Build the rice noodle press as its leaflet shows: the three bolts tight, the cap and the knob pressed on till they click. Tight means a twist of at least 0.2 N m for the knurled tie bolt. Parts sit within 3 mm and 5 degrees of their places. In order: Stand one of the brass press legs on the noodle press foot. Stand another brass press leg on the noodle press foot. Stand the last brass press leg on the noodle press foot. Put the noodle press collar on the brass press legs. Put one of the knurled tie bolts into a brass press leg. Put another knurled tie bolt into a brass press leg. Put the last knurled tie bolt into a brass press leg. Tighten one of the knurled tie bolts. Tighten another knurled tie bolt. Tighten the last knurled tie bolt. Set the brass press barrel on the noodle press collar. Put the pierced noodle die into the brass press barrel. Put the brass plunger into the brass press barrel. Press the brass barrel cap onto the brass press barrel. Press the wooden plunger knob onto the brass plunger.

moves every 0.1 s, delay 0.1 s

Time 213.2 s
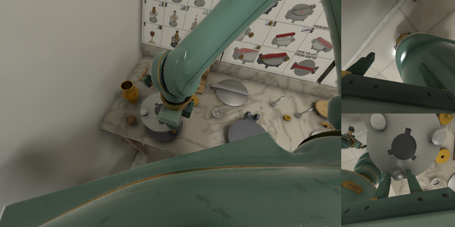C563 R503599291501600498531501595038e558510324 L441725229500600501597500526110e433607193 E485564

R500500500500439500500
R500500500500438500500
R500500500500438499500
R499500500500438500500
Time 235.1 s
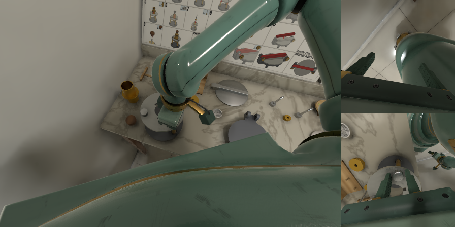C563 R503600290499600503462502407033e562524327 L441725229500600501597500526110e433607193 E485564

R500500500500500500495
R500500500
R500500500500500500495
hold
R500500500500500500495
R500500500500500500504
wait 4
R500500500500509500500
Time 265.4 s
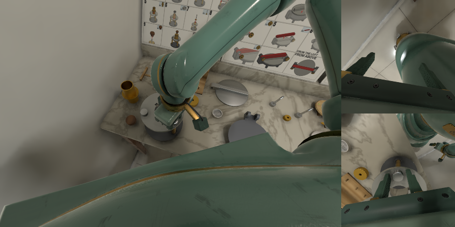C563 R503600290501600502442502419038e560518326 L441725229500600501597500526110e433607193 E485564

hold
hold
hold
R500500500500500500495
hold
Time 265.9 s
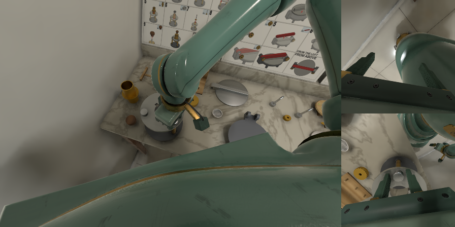C563 R503600290501600502442502418038e560518326 L441725229500600501597500526110e433607193 E485564

R500499500500500500495
hold
R500499499500500500495
R500500499
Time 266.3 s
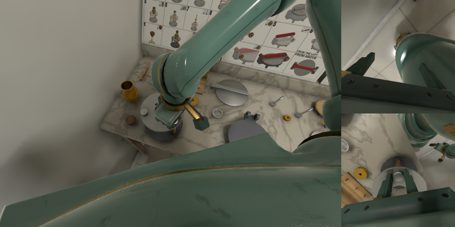C563 R503600290501600502442502418028e560518326 L441725229500600501597500526110e433607193 E485564

R500500500500500500495
hold
R500500500500500500495
hold
R500500500500500500504
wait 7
R500500500500503500500
R500500500500507500500
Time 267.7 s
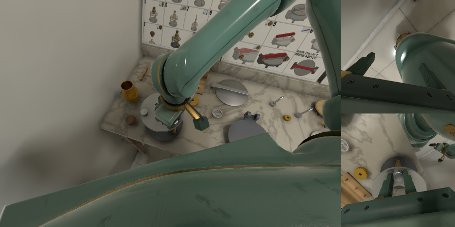C563 R503600290501600502442502418024e560518326 L441725229500600501597500526110e433607193 E485564

R500500500500510500500
R500500500500511500500
R500500500500511500500
R500500500500512500500
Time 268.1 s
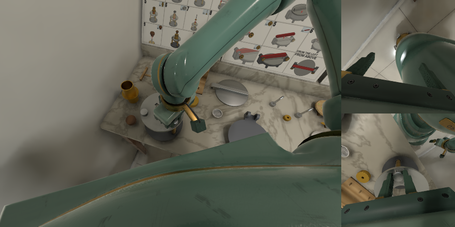C563 R503600290501600502433502426024e560517326 L441725229500600501597500526110e433607193 E485564

R500500500500512500500
R500500500500512500500
R500500500500511500500
R500500500501510500500
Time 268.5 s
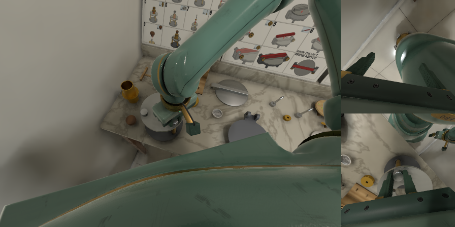C563 R503600290501600502420502440024e559515325 L441725229500600501597500526110e433607193 E485564

R500500500501507500500
R501500499500505500500
R501500499500505500500
R501500499500505500500
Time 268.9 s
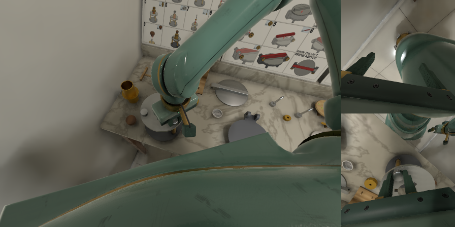C563 R503600290501600502416502446024e559515325 L441725229500600501597500526110e433607193 E485564

R500500500500504500500
R500500500500504500500
R500500500500504500500
R500500500500504500500
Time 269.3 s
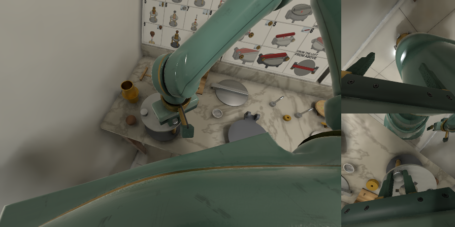C563 R503600290501600502413502451024e559514325 L441725229500600501597500526110e433607193 E485564

R500500500500499500500
hold
hold
hold
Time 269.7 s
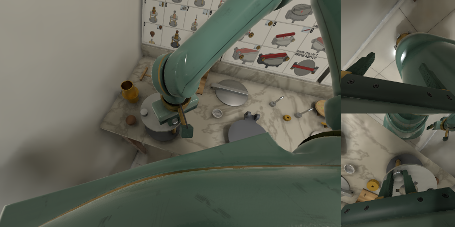C563 R503600290501600502412502452024e559514325 L441725229500600501597500526110e433607193 E485564

hold
R500500500500500500514
hold
hold
hold
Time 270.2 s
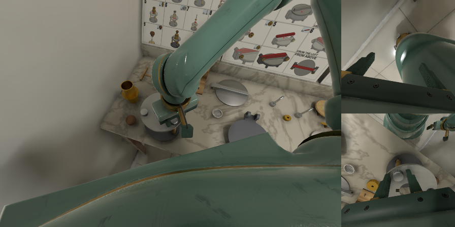C563 R503600290501600502412502452038e559514325 L441725229500600501597500526110e433607193 E485564

hold
R500499499500486500500
R500499499500462500500
R501500499500458500500
R501500500500476500500
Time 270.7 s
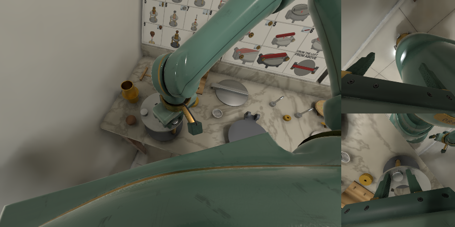C563 R503600290500600502433502426038e560516325 L441725229500600501597500526110e433607193 E485564

hold
hold
hold
hold
R500500500500500500462
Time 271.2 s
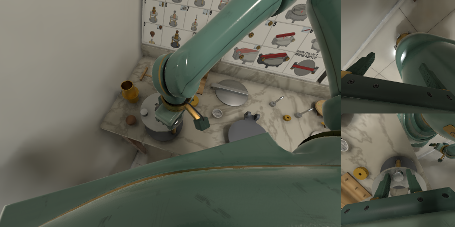C563 R503600290500600502442502418038e560518326 L441725229500600501597500526110e433607193 E485564

hold
hold
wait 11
R500500500500503500500
R500500500500507500500
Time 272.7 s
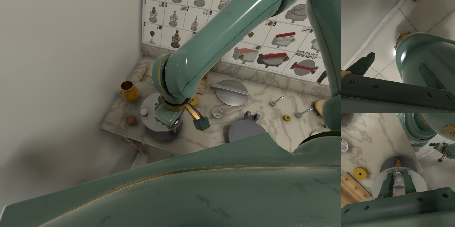C563 R503600290500600502442502418024e560518326 L441725229500600501597500526110e433607193 E485564

R500500500500511500500
R500500500500512500500
R500500500500512500500
R500500500500509500500
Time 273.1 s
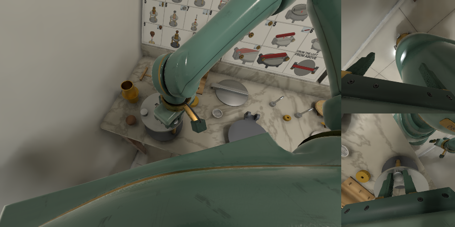C563 R503600290500600502433502426024e560517326 L441725229500600501597500526110e433607193 E485564

R500500500500506500500
R501500500500505500500
R501500500500505500500
R500500500500505500500
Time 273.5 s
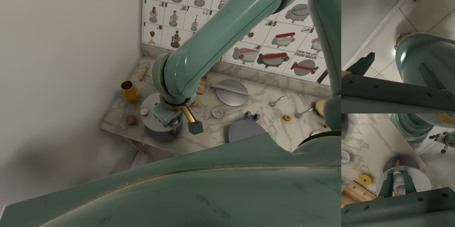C563 R503600290500600502427502432024e560516325 L441725229500600501597500526110e433607193 E485564

R500500500500505500500
R500500500500505500500
R500500500500504500500
R501499500500505500500
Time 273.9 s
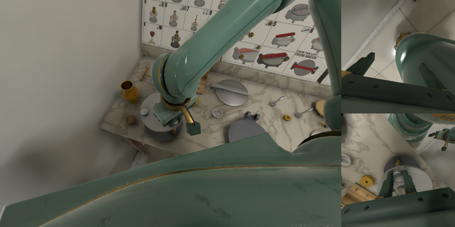C563 R503600290500600502423502437024e560516325 L441725229500600501597500526110e433607193 E485564

R501499500500508500500
R500499500500510500500
R500499500501511500500
R500499500501512500500
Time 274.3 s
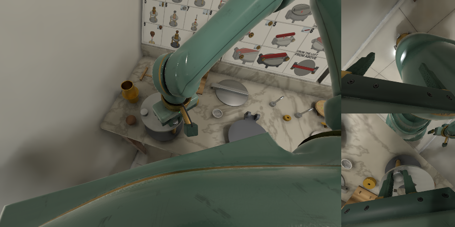C563 R503600290501600502417501444024e560515325 L441725229500600501597500526110e433607193 E485564

R500500500500512500500
R500500500500512500500
R500500499500509500500
R500500499500506500500
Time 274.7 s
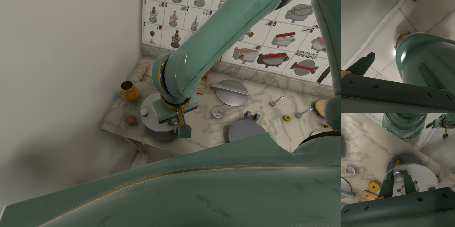C563 R503600290501600502409502458024e559514325 L441725229500600501597500526110e432607193 E485564

R500499499500505500500
R500499500500505500500
R500499500500505500500
R500499500500505500500
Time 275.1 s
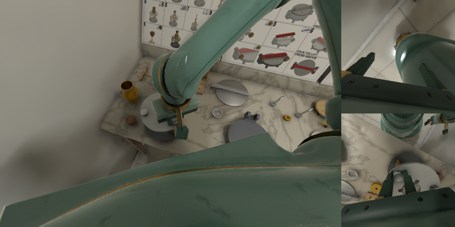C563 R503600290501600502406502465024e559513325 L441725229500600501597500526110e433607193 E485564

R500499500500504500500
R500499500500504500500
R500499500500505500500
R500499500500508500500
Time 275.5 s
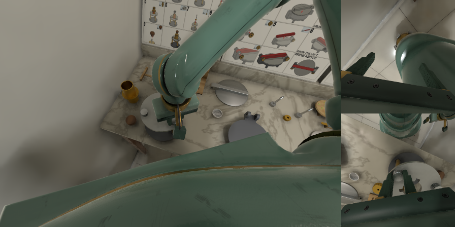C563 R503600290501600502405502470024e559513325 L441725229500600501597500526110e433607193 E485564

R500500499500510500500
R500500499500511500500
R500500499500512500500
R500499500500511500500
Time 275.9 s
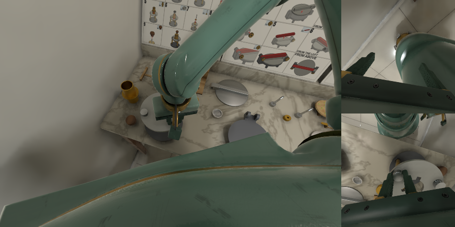C563 R503600290501600502401502483024e558512324 L441725229500600501597500526110e432607193 E485564

R500499500500508500500
R500499500500505500500
R500499500500504500500
R500499500500505500500
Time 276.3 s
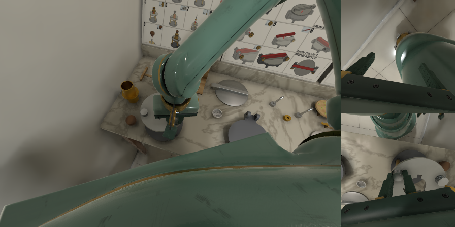C563 R503600290501600502400502492024e558511324 L441725229500600501597500526110e433607193 E485564

R500499500500505500500
R500499500500504500500
R500499500500504500500
R500499500500505500500
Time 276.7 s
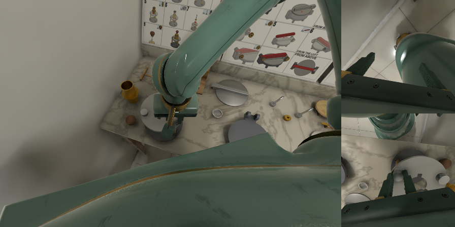C563 R503600290502600501400502497024e558511324 L441725229500600501597500526110e433607193 E485564

hold
R500499499500502500500
hold
hold
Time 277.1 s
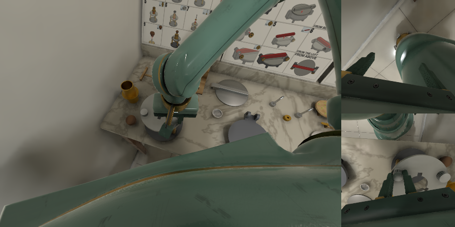C563 R503600290502600501400502502024e558510324 L441725229500600501597500526110e433607193 E485564

R500499499500501500515
R500499499500501500514
hold
R500500500
hold
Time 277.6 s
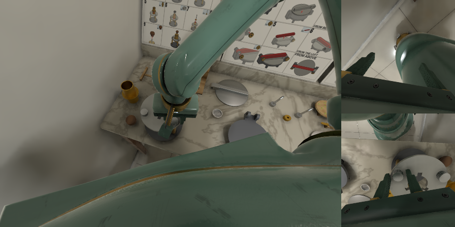C563 R503600290502600501400502503038e558510324 L441725229500600501597500526110e433607193 E485564

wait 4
R501500500500500500492
hold
R500500500500500500492
hold
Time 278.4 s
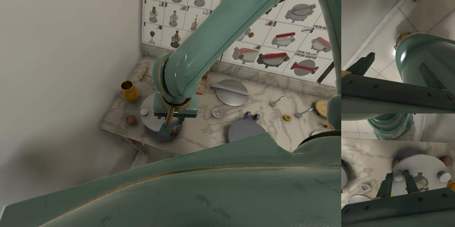C563 R503600290502600501400501503024e558510324 L441725229500600501597500526110e433607193 E485564

R500499500500500500492
hold
R500499500500500500492
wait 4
R500500500500503500500
R500500500500509500500
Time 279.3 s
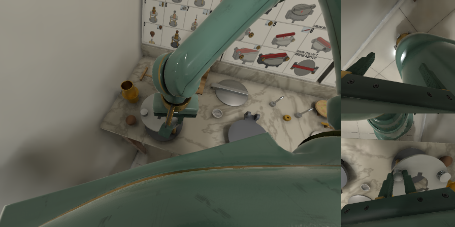C563 R503600290502600501400502503024e558510324 L441725229500600501597500526110e433607193 E485564

R500500499500515500500
R500500499500517500500
R500499499500516500500
R500499500500513500500
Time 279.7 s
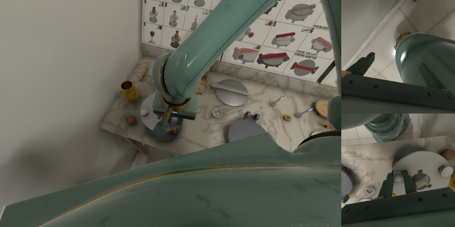C563 R503600290502600501402501519024e557509323 L441725229500600501597500526110e432607193 E485564

R500499500500509500500
R500500500500506500500
R500500500500505500500
R500500500500508500500
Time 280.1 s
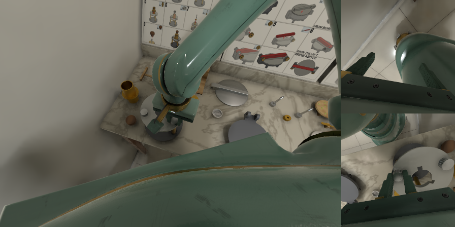C563 R503600290502600501405502533024e557508323 L441725229500600501597500526110e432607193 E485564

R500499500500513500500
R500499500501516500500
R500499500500514500500
R500499499500510500500
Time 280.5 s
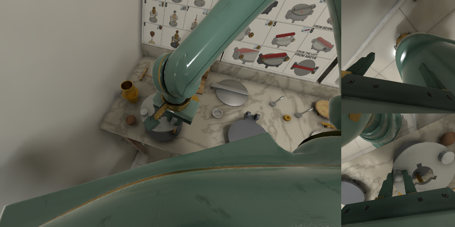C563 R503600291502600501412501547024e556507322 L441725229500600501597500526110e432607193 E485564

R500500500500507500500
R500500500500506500500
R500500500500506500500
R500499500500506500500
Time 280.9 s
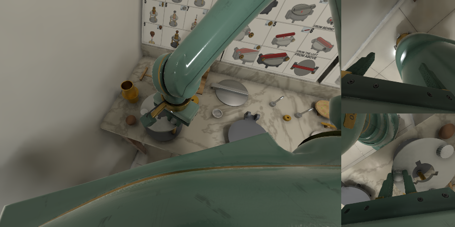C563 R503600291502600500417502556024e555506322 L441725229500600501597500526110e433607193 E485564

R500499500500506500500
R500499499500506500500
R500499499500506500500
R500499499500508500500
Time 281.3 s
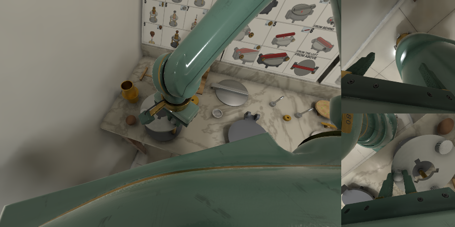C563 R503600291502600500423502564024e555505322 L441725229500600501597500526110e433607193 E485564

R500499500500512500500
R500499500500515500500
R500499500500515500500
R500500500500511500500
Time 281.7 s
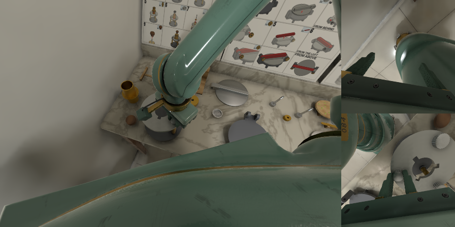C563 R503600291502600500432502574024e555504321 L441725229500600501597500526110e433607193 E485564

R500500500500507500500
R500500500500506500500
R500500500500507500500
R500500500500510500500
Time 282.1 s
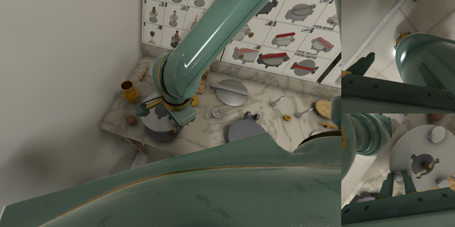C563 R503600291502600499442502581024e554503321 L441725229500600501597500526110e433607193 E485564

R500499500500510500500
hold
hold
hold
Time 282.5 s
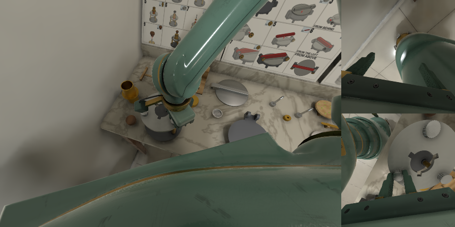C563 R503600291502600499451502587024e554502321 L441725229500600501597500526110e433607193 E485564

R500499500500510500500
R500499499501524500500
R500500499501535500500
R500500499500539500500
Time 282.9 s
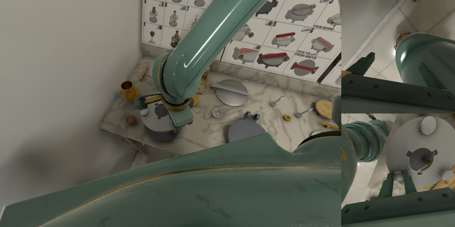C563 R503600291502600499465501594024e552501320 L441725229500600501597500526110e432607193 E485564

R500500500500540501500
R500499499500540501500
R500499499500539500500
R500499500500537500500
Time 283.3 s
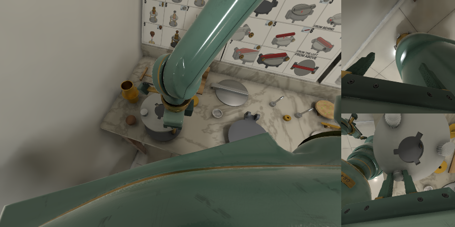C563 R503600291501600499519501598025e550497318 L441725229500600501597500526110e432607193 E485564

R500499500500524500500
hold
hold
R500499500500501500500
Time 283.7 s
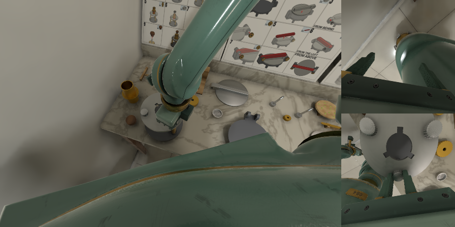C563 R503600291501600498551501586024e548494316 L441725229500600501597500526110e433607193 E485564

R500500500500500500515
R500500500500500500514
hold
hold
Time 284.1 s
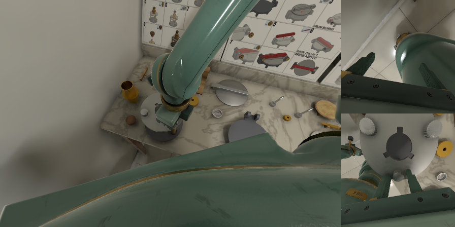C563 R503600291501600498551501586038e548494316 L441725229500600501597500526110e433607193 E485564

hold
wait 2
R500499499500486500500
R500499500500463500500
R500500500500445500500
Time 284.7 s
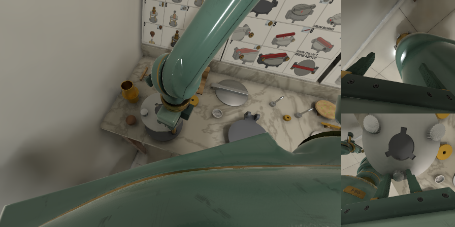C563 R503600291501600498539501592038e548495316 L441725229500600501597500526110e433607193 E485564

R501500501500439500500
R500500500500438500500
R500500500500438500500
R500500500500437500500
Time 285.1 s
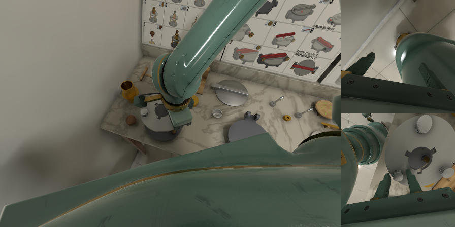C563 R502600291502600499454501589038e553501320 L441725229500600501597500526110e433607193 E485564

R500500500500438500500
R500500500501438500500
R500500500501438500500
R500499499500438500500
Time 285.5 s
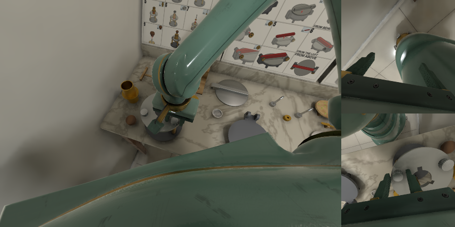C563 R503600291502600501402501520038e556508323 L441725229500600501597500526110e433607193 E485564

R500500500500438499500
R500500500500438500500
R500500500500437500500
R500500499500451500500
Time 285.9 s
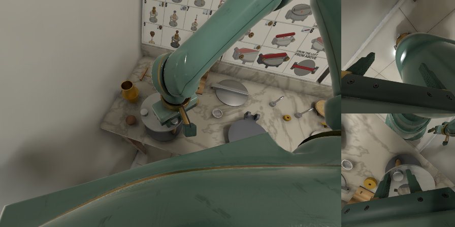C563 R503600290501600502424502435038e559515325 L441725229500600501597500526110e433607193 E485564

R500500500500476500500
hold
R501499500
hold
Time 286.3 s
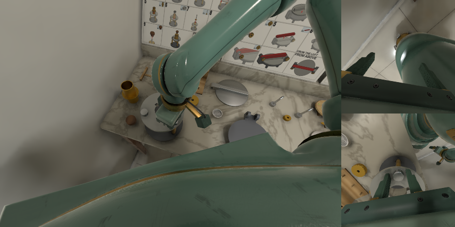C563 R503600291500600502449502414038e560518326 L441725229500600501597500526110e433607193 E485564

hold
R500500499
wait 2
R500500500500500500492
hold
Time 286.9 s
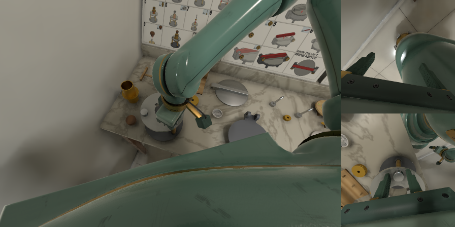C563 R503600290500600502448502414038e561518326 L441725229500600501597500526110e433607193 E485564

R500500500500500500492
hold
R500499500500500500492
hold
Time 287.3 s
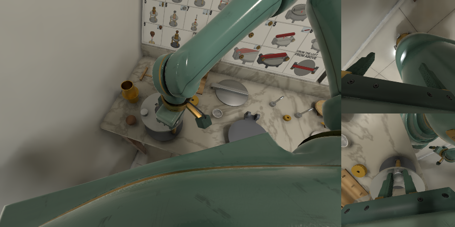C563 R503600290500600502449502414024e561518326 L441725229500600501597500526110e433607193 E485564

R500499500500500500492
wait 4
R500499500500509500500
R500499500501525500500
R500499500501537500500
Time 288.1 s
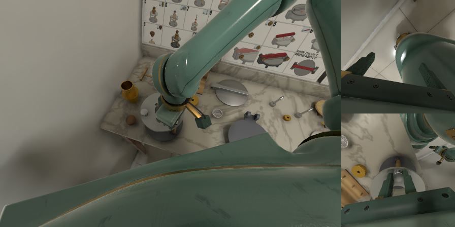C563 R503600290500600502445502416024e560518326 L441725229500600501597500526110e433607193 E485564

R500499500500535500500
R500500500500526500500
R500500500500488500500
hold
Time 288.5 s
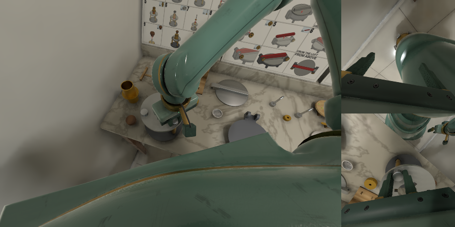C563 R503600290501600502414502449024e559514325 L441725229500600501597500526110e433607193 E485564

hold
hold
hold
R500500500500500500515
R500500500500500500514
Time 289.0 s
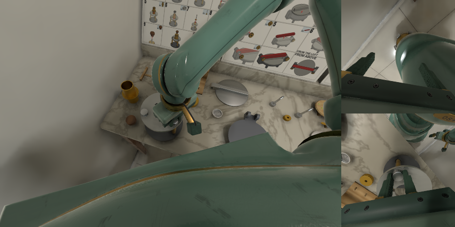C563 R503600290500600502425502434024e560516325 L441725229500600501597500526110e433607193 E485564

hold
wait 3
R500499499500499500500
R500499499500498500500
hold
